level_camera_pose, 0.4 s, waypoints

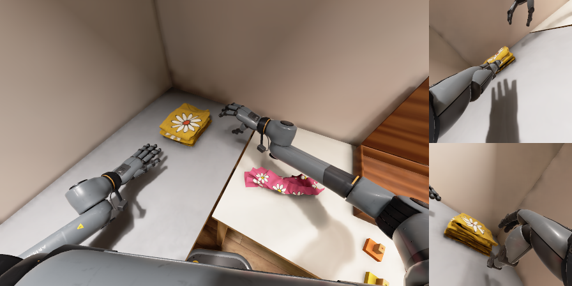R 61 475 491, -56 71 42, -56 -70 45, 74, tips 17 2 124, 28 92 125, 6 92 125, -17 92 121. L -265 572 311, 14 94 32, -36 35 -86, 28, tips 59 -103 74, 33 -143 96, 6 -153 101, -22 -145 97. Base. Camera 1371, 0 78 63, 100 0 0
R515619373444571542444430545074t500500500i500500500m500500500r500500500 L434643328514594532464535414028t500500500i500500500m500500500r500500500 B500500500

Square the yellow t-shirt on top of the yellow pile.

R517611368448575541443434549084t500494500i500505500m500505500r500505500 L433637324513593534468537413028t499500500m500501500
